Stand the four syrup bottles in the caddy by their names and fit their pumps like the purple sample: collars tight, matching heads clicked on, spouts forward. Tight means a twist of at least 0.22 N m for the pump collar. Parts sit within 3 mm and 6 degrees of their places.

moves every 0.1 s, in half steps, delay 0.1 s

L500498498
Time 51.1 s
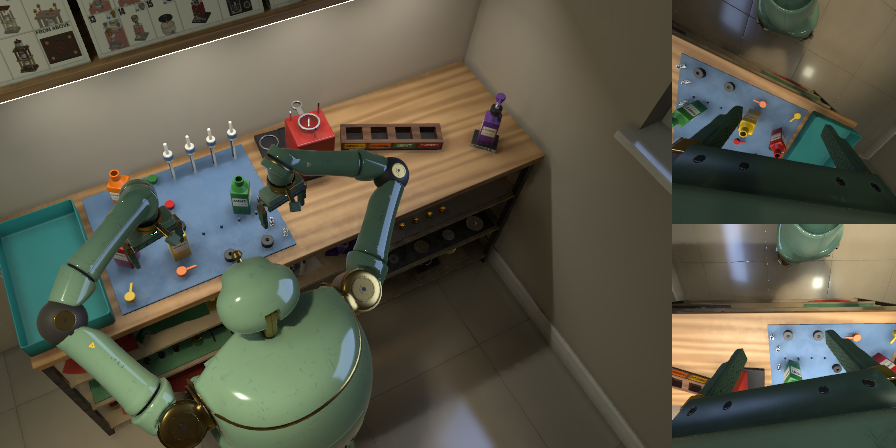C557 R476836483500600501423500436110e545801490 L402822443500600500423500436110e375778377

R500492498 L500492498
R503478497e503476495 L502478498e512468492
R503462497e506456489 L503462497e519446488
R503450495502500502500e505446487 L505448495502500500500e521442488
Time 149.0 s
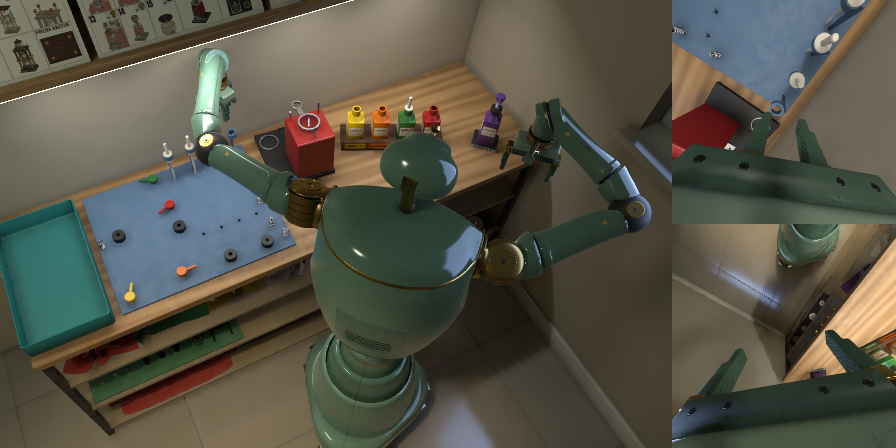C557 R632818504501600500406501533110e671780446 L415854584500600500426500567035e422810512

B471527500
B474525500
B478522501
B482517501
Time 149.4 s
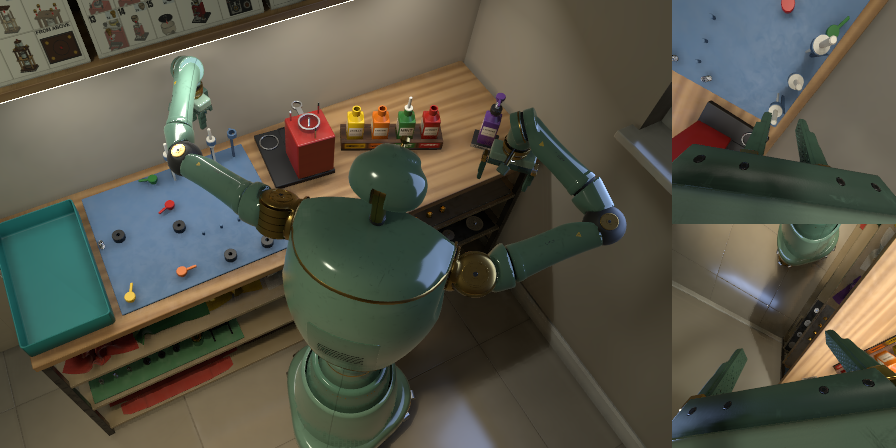C557 R617818497501600500406501533110e656780439 L401854576500600500426500567035e407810505

B486513500
B492508500
B497503500
hold
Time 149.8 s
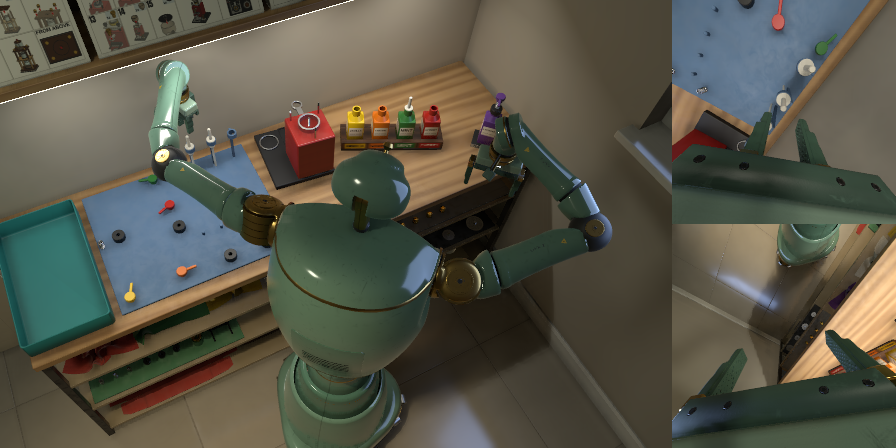C557 R612818494501600500405501533110e652780436 L395854573500600500426500567035e402810502

hold
hold
hold
L497512495
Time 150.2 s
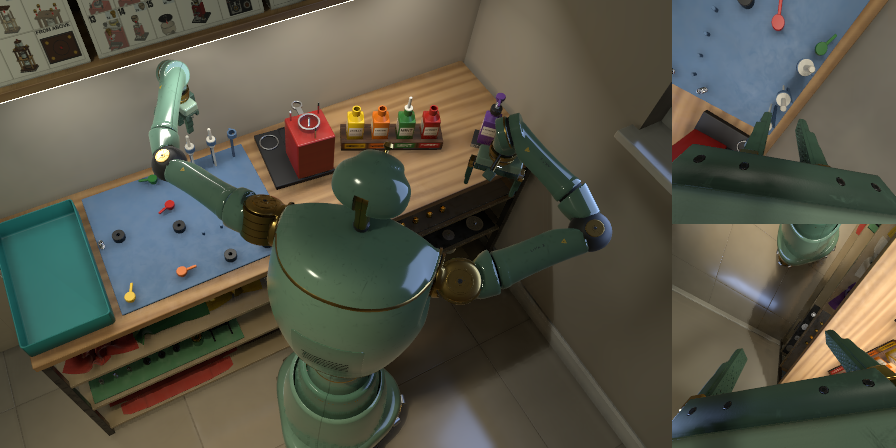C557 R612818494501600500405501533110e652780436 L396854574500600500426500567035e403810502

L496522491
L496514491
hold
L500500498
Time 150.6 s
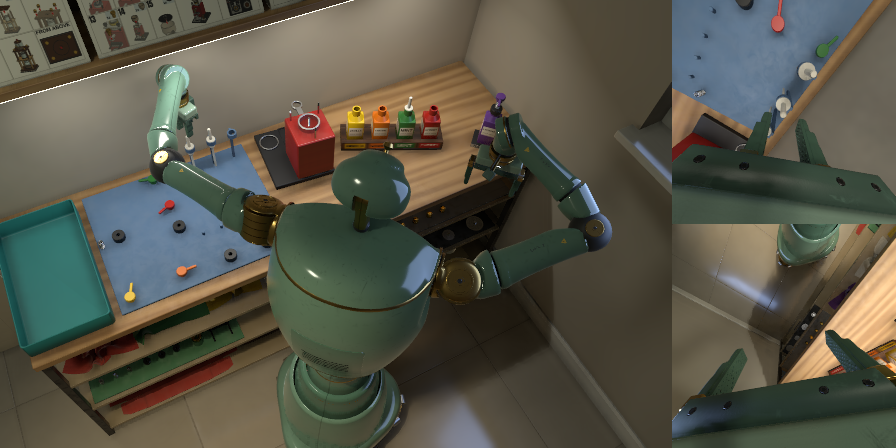C557 R613818494501600500405501533110e652780436 L395857572500600500426500567035e401810501

hold
hold
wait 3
L498498500
hold
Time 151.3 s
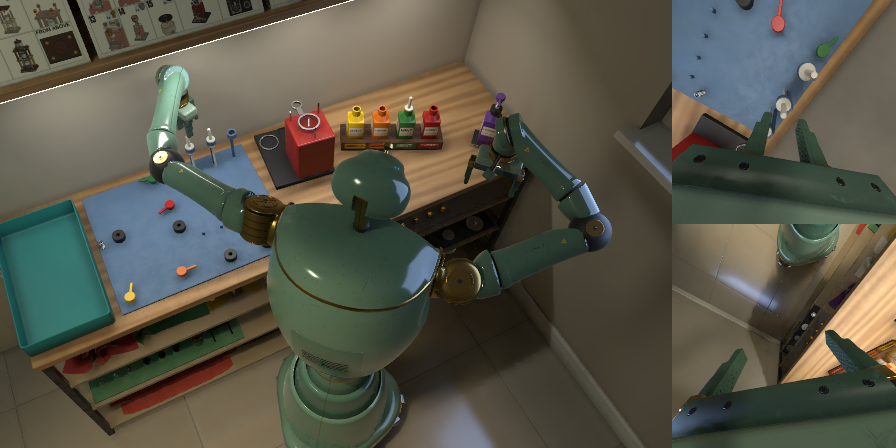C557 R613818494501600500405501533110e652780436 L395857572500600500426500567035e401810501

hold
hold
L502512498
L502528500
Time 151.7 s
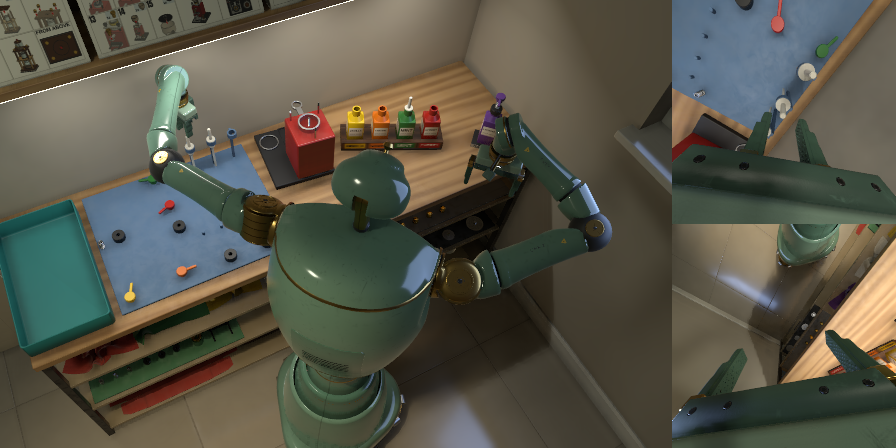C557 R613818494501600500405501533110e652780436 L395858572500600500426500567035e401810501

L500546500
L500558500500500500490
L502552500
L500540500
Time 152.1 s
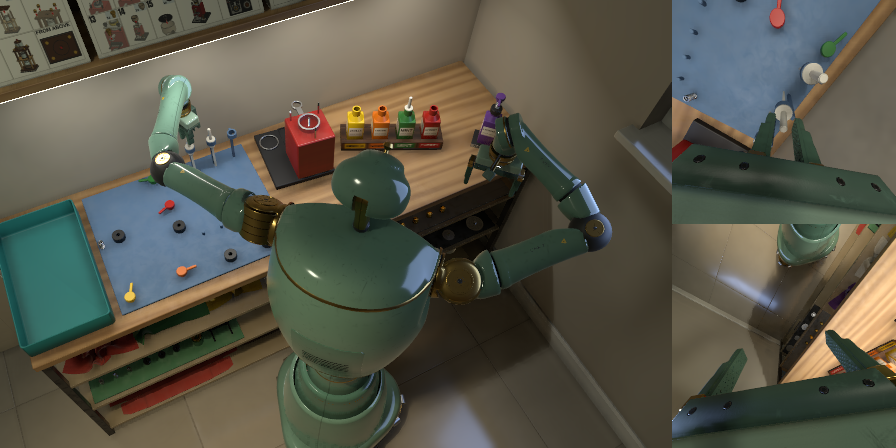C557 R613818494501600500405501533110e652780436 L395869573499600500426500567025e402813501

L500522498500500500500
hold
hold
L500498500500500500490
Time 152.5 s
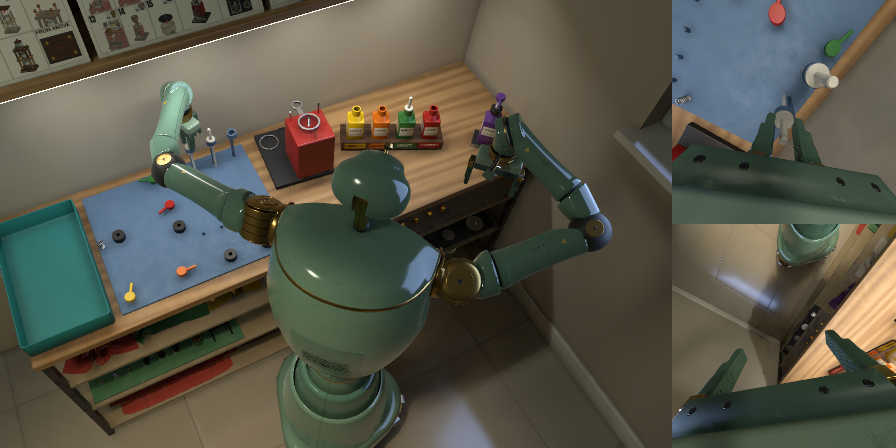C557 R613818494501600500405501533110e652780436 L395872572499600500426500567025e402814501

hold
hold
hold
L500498500500500500485
hold
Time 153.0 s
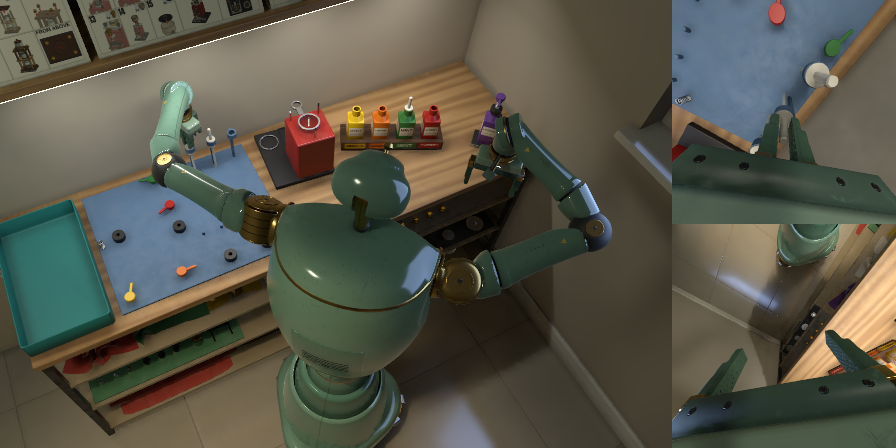C557 R613818494501600500405501533110e652780436 L395872573500600499426500567009e402814501

L500500498
hold
hold
hold
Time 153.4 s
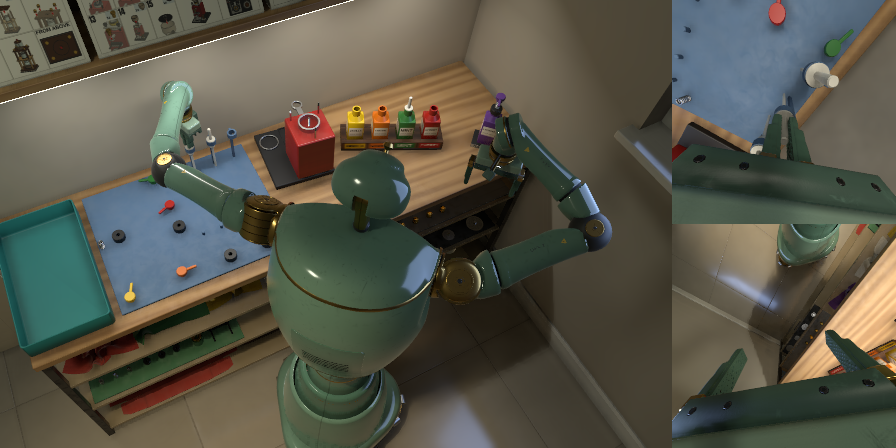C557 R613818494501600500405501533110e652780436 L395872572500600499426500567009e402814501

L500478500
L500454500
L500432500
L500418498
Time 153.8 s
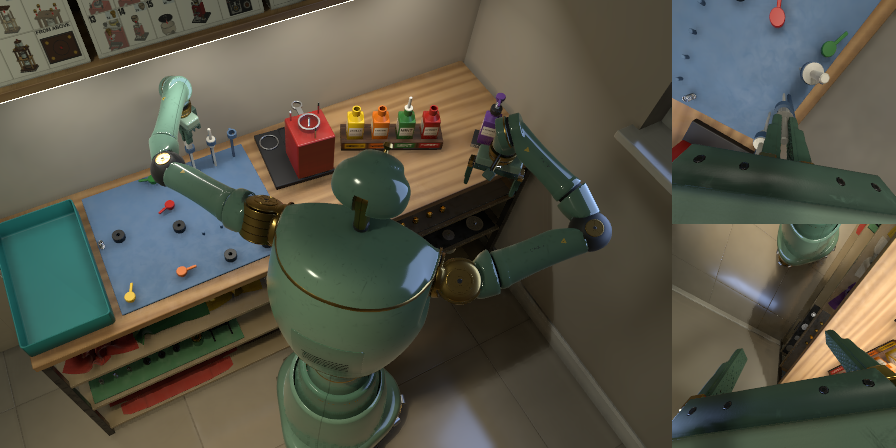C557 R613818494501600500405501533110e652780436 L395861573500600500426500567009e402812501

L500404498
L500396500
L502394498
L513402497
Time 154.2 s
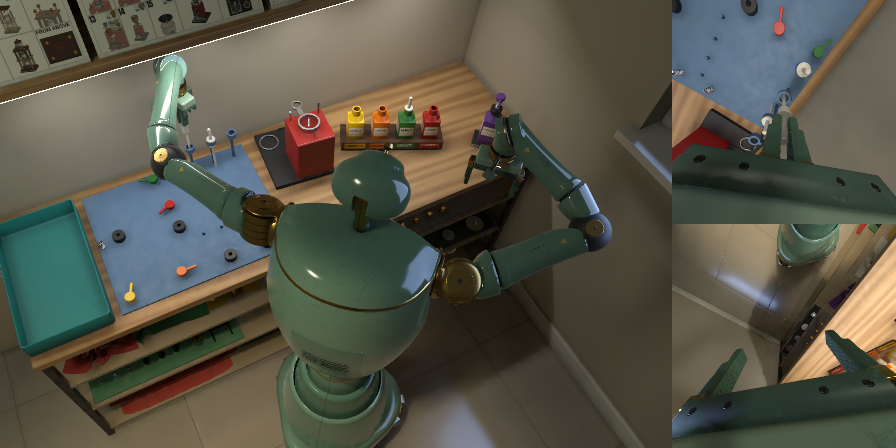C557 R613818494501600500405501533110e652780436 L396838572500600500426500567009e403807504

L549438490
L586476480
L602496473
L606500472
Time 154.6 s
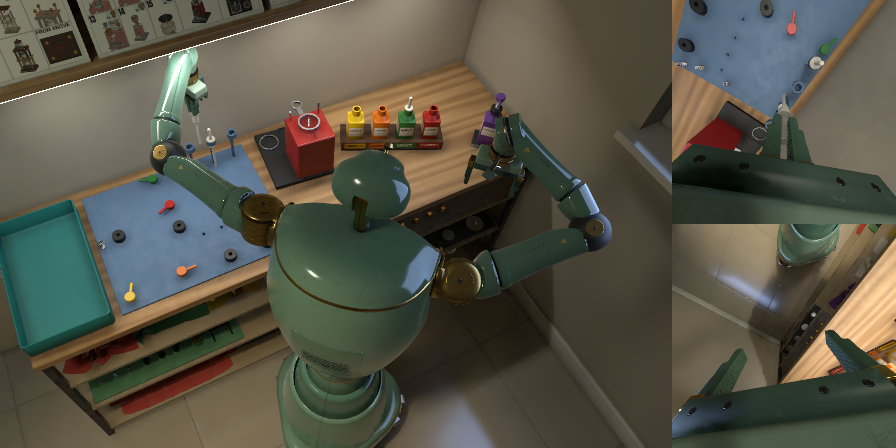C557 R613818494501600500405501533110e652780436 L414833568498600500426499567009e402804502

L608502474
L608502474
L608502472
L608502472
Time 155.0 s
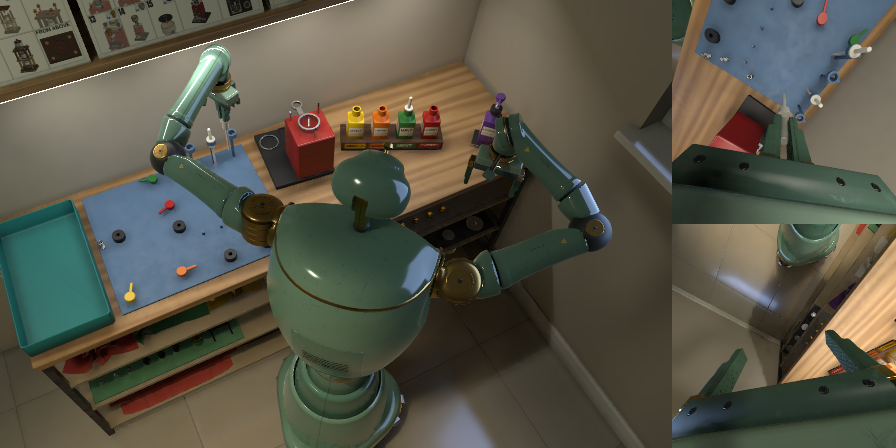C557 R613818494501600500406501533110e652780436 L435833564499600500426499567009e404804504

L608502472
L608502474
L608502474
L608502472
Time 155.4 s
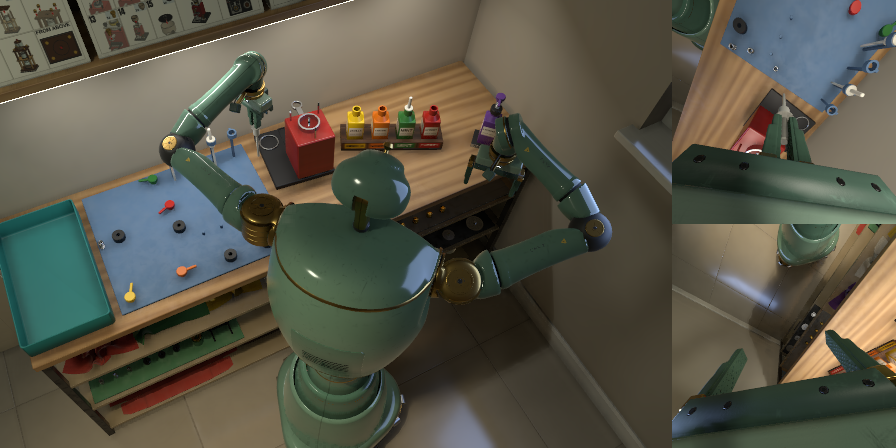C557 R613818494501600500405501533110e652780436 L461833558499600500426499567009e410803511

L606500472
L606500474
L606502474
L602500475
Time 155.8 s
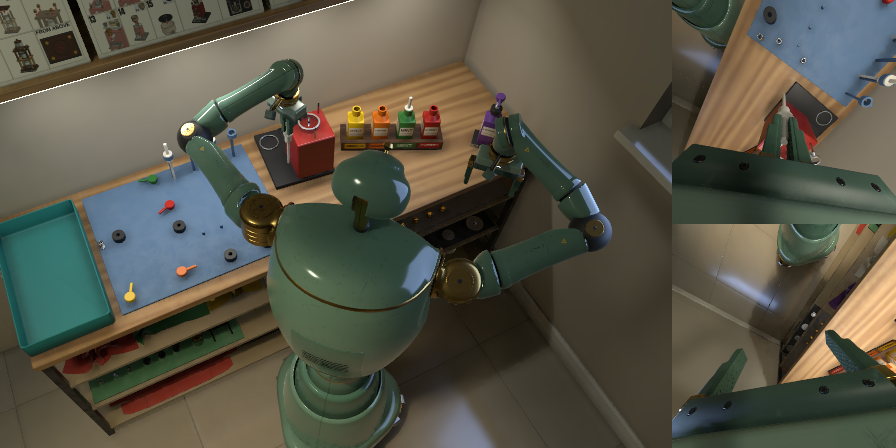C557 R613818494501600500405501533110e652780436 L485833552499600500426499567009e422801521

L587500478
L567500482
L537500490
hold
